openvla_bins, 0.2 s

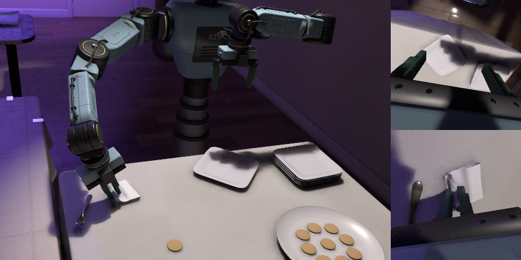R -224 169 1107, 18 73 66, 80 -50 33, 13. L 115 -142 1273, -11 86 49, 93 -9 37, 110. Camera 737, 11 -86 -49

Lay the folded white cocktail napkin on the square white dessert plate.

126 127 125 127 128 128 38 128 128 128 128 128 128 255
